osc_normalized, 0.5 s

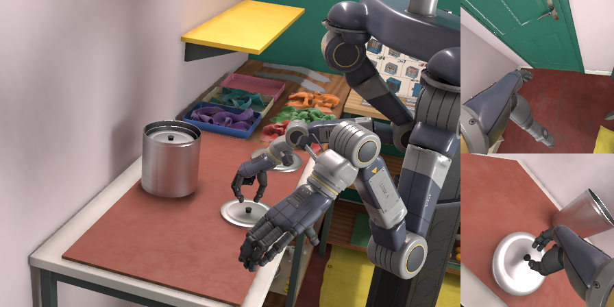R 262 -289 68, 0 0 -100, 93 -36 0, 27, tips 15 26 125, 24 68 126, 7 68 125, -10 40 66, -21 39 60. L 455 301 302, 0 0 -100, -98 -19 0, 96, tips 15 29 113, 21 -123 113, 4 -123 114, -13 -124 111, -29 -119 91. Base. Camera 896 1106 910, -34 -84 -42, -94 33 9

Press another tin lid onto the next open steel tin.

[-0.014, 0.023, -0.077, 0.000, 0.000, 0.000, 0.44, 0.000, 0.000, 0.000, 0.000, 0.000, 0.000, 0.000, 0.000, 0.000, 0.000, 0.000, 0.000, 0.000, 0.000, 0.000, 0.000, 0.000, 0.000, 0.000, 0.000, 0.000, -1.00, 0.000, 0.000, 0.000, 0.000, 0.000, 0.000, 0.000, 0.000, 0.000, 0.000, 0.000, 0.000, 0.000, 0.000, 0.000, 0.000, 0.000, 0.000]
